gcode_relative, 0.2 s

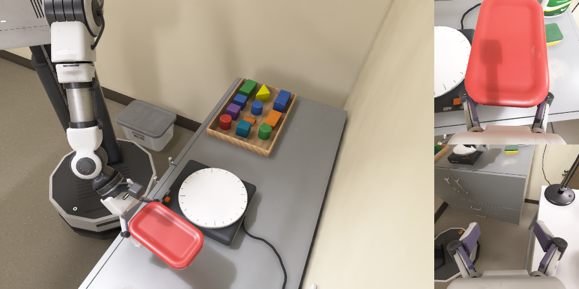R 635 -346 162, 36 75 -56, 88 -46 -6, 96. L 753 191 93, 55 44 -71, 61 -79 -1, 76. Camera 1115 200 784, -62 25 -74, 33 94 5

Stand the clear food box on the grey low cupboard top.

T2 G91 G1 X4.4 Y-4.8 Z-36.7 A0.1 B-0.2 C-0.5 S66.0
